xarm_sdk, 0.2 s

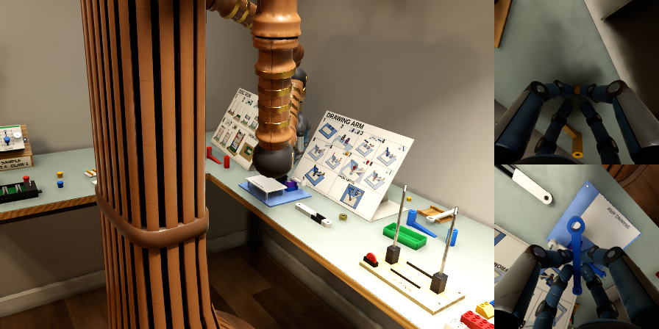R 454 72 141, 3 2 -100, 20 98 3, 20, tips 0 -20 178, 20 1 179, 1 20 179, -19 -1 178. L 762 437 44, 0 0 -100, -100 -5 0, 24, tips 0 22 179, 22 0 179, 0 -22 179, -22 0 179. Base. Camera -525 -964 652, 57 74 -36, 80 -59 4
right.set_servo_cartesian([453.8, 71.6, 140.8, 178.2, 1.6, 168.5])
right.set_gripper_position(89)
right.move_thumb(0.0, -20.3, 177.9)
right.move_index(19.8, 0.5, 178.6)
right.move_middle(1.4, 19.8, 178.6)
right.move_ring(-18.9, -0.8, 178.3)
left.set_servo_cartesian([762.0, 437.5, 44.1, -179.9, 0.0, -87.2])
left.set_gripper_position(106)
left.move_thumb(0.0, 22.1, 179.1)
left.move_index(21.6, -0.3, 178.8)
left.move_middle(0.0, -22.0, 178.9)
left.move_ring(-21.5, -0.3, 178.8)
base.move(0.0, 0.0, 0.0)

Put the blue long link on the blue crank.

right.set_servo_cartesian([447.9, 127.5, 128.1, 179.1, 0.2, 171.0])
right.set_gripper_position(22)
right.move_thumb(0.0, -15.5, 175.5)
right.move_index(11.8, -5.2, 174.5)
right.move_middle(-4.6, 12.8, 174.6)
right.move_ring(-11.9, 3.9, 175.3)
left.set_gripper_position(107)
left.move_index(22.0, -0.4, 179.0)
left.move_middle(0.0, -22.4, 179.1)
left.move_ring(-21.9, -0.4, 178.9)
base.move(0.0, 0.1, 0.0)
